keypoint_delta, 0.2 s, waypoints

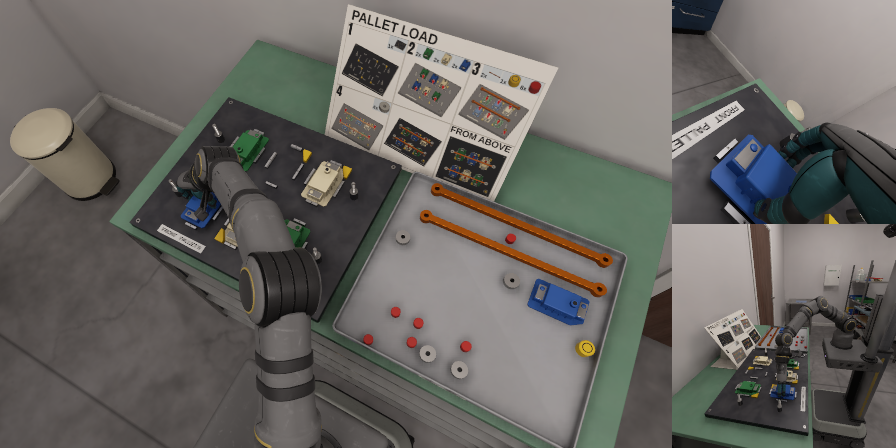R -346 815 467, 0 100 1, -88 0 47, 41, tips 13 11 104, 20 65 106, 5 65 106. Base. Camera 869, -6 90 44, 100 7 0

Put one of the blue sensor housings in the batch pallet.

R499510500488500506514501493t500504500i500498500m500498500 B500499500
